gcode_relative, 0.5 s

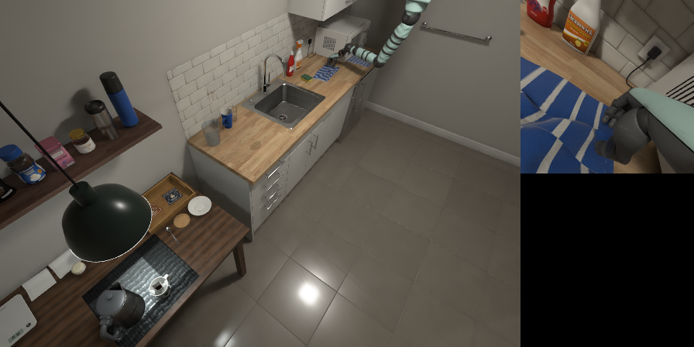R 541 -114 183, 5 0 -100, 100 -5 5, 30, tips 15 24 124, 22 69 125, 5 69 125, -13 70 122, -33 70 109. Base. Camera -401 2166 1397, 40 -50 -77, -78 -62 -1

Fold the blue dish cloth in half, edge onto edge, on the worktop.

G91 G1 X0.1 Y-0.3 Z14.8 A0.0 B-0.3 C0.0 S30.1
